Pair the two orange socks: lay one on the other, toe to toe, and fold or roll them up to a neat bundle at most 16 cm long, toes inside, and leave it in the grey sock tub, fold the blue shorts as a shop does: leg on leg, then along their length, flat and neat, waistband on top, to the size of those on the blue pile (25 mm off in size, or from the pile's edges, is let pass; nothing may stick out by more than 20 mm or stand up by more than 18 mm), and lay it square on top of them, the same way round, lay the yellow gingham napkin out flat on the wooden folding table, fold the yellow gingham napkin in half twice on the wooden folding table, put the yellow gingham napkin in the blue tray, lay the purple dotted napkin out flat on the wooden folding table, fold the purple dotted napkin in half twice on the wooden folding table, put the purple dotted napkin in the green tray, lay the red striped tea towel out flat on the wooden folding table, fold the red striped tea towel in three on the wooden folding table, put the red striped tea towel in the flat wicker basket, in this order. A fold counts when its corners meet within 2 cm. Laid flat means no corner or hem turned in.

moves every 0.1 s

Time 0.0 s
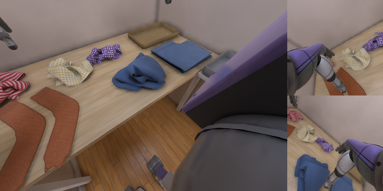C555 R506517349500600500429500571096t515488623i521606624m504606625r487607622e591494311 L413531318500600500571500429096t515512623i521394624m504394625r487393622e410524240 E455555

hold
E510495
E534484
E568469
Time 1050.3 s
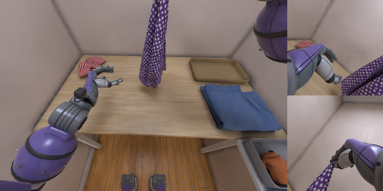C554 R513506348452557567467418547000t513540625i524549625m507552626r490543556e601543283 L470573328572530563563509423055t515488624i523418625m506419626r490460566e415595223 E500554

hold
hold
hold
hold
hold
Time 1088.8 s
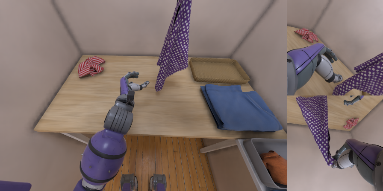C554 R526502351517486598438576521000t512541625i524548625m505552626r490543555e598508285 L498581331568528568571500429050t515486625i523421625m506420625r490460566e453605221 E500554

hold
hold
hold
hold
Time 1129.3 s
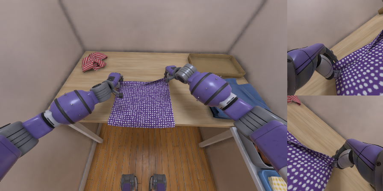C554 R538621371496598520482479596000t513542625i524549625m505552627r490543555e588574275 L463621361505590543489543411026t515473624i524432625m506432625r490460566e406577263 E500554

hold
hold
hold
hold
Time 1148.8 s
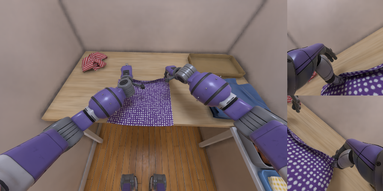C554 R538621371496598520482479596000t513542625i524549625m505552626r490543555e587574275 L476617377492581558512559420060t515491624i524416626m506416625r490460566e434587272 E500554

L493499501
L493500501
L493500501
L493500501e494497501
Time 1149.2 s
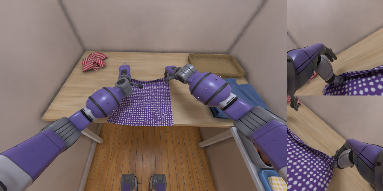C554 R538621371496598520482479596000t513542625i524549625m505552626r490543555e587574275 L473617377492581558512559420060t515491624i524416626m506416625r490460566e432587271 E500554

L493499501e493497501
L493499501e495498500
L493499501e495499499
L493499501e495499500
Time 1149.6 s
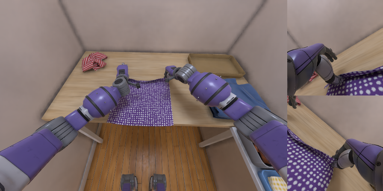C554 R538621371496598520482479596000t513542625i524549625m505552626r490543555e587574275 L470617378492581558512559420060t515491624i524416626m506416625r490460566e430586271 E500554

L493500501e496499500
L494499501e496499499
L494500501e496499499
L496500500e498499500
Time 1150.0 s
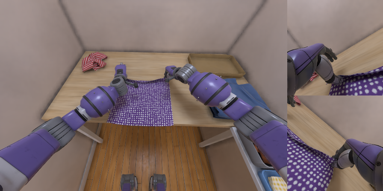C554 R538621371496598520482479596000t513542625i524549625m505552626r490543555e587574275 L468617378492581558512559420060t515491624i524416626m506416625r490460566e428586271 E500554

Le499499500
hold
L500501500
hold
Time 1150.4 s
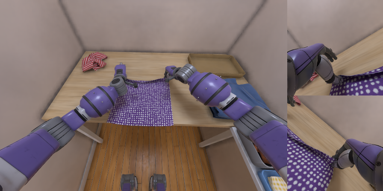C554 R538621371496598520482479596000t513542625i524549625m505552626r490543555e587574275 L468617378492581558512559420060t515491624i524416626m506416625r490460566e427586271 E500554

hold
hold
hold
hold
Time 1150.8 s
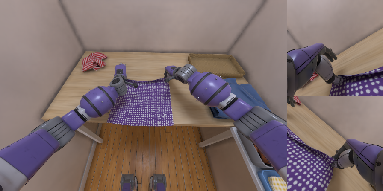C554 R538621371496598520482479596000t513542625i524549625m505552626r490543555e587574275 L468617378492581558512559420060t515491624i524416626m506416625r490460566e427586271 E500554

hold
hold
hold
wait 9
L497499501
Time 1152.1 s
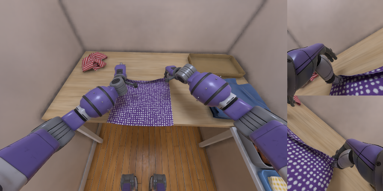C554 R538621371496598520482479596000t513542625i524549625m505552626r490543555e587574275 L468617378492581558512559420060t515491624i524416626m506416625r490460566e427586271 E500554

L495499502
L494499503
L494499503
L493499503
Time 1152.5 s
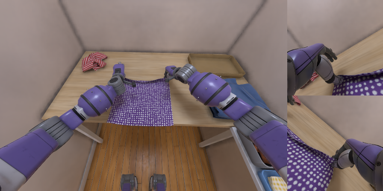C554 R538621371496598520482479596000t513542625i524549625m505552626r490543555e587574275 L465616379492581558512559420060t515491624i524416626m506416625r490460566e426585271 E500554

L493499503
L494499503
L495500504
L497500505499501500500
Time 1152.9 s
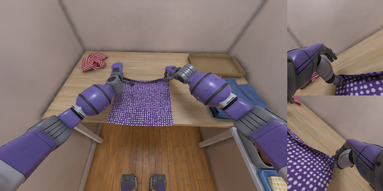C554 R538621371496598520482479596000t514542625i524549625m505552626r490543555e587574275 L463616381492581558512558420060t515491624i524416626m506416625r490460566e425584271 E500554

L499500506498503500500
L499501507498503500500
L499502507498503500500
L499501507498503500500
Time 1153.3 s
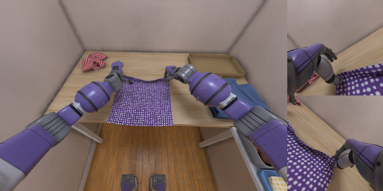C554 R538621371496598520482479596000t514542625i524549625m505552626r490543555e587574275 L462617384495583556508556418060t515491624i524416626m506416625r490460566e425582274 E500554

L498501507497503500500
L499502506497503499500
L500503506498503500500
L501504506498503500500
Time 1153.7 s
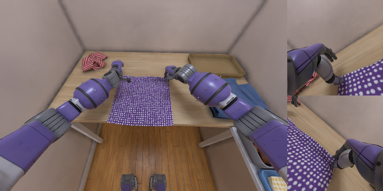C554 R538621371496598520482479596000t514542625i524549625m505552626r490543555e587574275 L462618386497585553504553415060t515491624i524416626m506416625r490460566e425580276 E500554

L501503506498503500500
L501504506498503500500
L500504505498503500500
L501502503
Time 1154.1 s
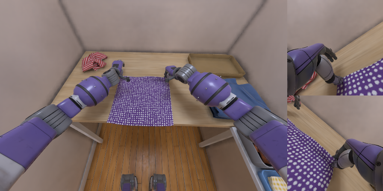C554 R538621371496598520482479596000t514542625i524549625m505552626r490543555e587574275 L462619389499586551501551414060t515491624i524416626m506416625r490460566e426578278 E500554

L500501501499501500500
hold
hold
hold
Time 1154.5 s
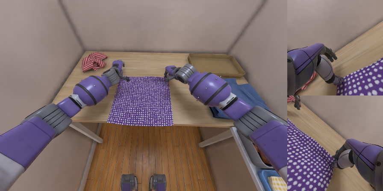C554 R538621371496598520482479596000t514542625i524549625m505552626r490543555e587574275 L462620389500587550500550413060t515491624i524416626m506416625r490460566e426578279 E500554

hold
hold
hold
hold
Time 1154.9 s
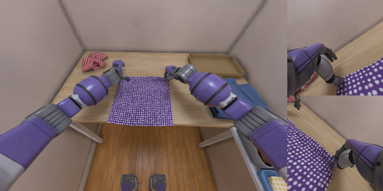C554 R538621371496598520482479596000t514542625i524549625m505552626r490543555e587574275 L462620389500587550500550413060t515491624i524416626m506416625r490460566e426578279 E500554

hold
hold
hold
hold
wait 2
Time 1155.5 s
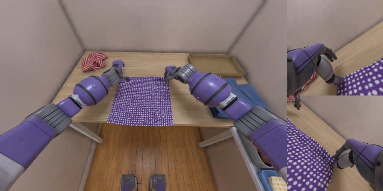C554 R538621371496598520482479596000t514542625i524549625m505552626r490543555e587574275 L462620389500587550500550413060t515491624i524416626m506416625r490460566e426578279 E500554

hold
hold
hold
hold
hold
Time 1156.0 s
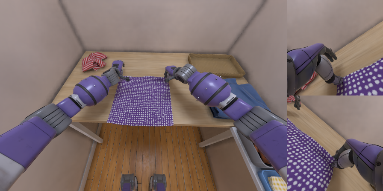C554 R538621371496598520482479596000t514542625i524549625m505552626r490543555e587574275 L462620389500587550500550413060t515491624i524416626m506416625r490460566e426578279 E500554

hold
hold
hold
hold
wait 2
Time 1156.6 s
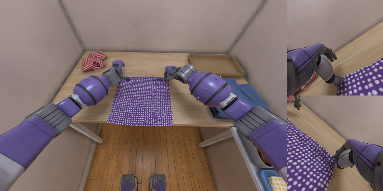C554 R538621371496598520482479596000t514542625i524549625m505552626r490543555e587574275 L462620389500587550500550413060t515491624i524416626m506416625r490460566e426578279 E500554

hold
hold
hold
hold
hold
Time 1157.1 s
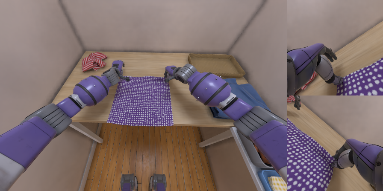C554 R538621371496598520482479596000t514542625i524549625m505552626r490543555e587574275 L462620389500587550500550413060t515491624i524416626m506416625r490460566e426578279 E500554

hold
hold
hold
hold
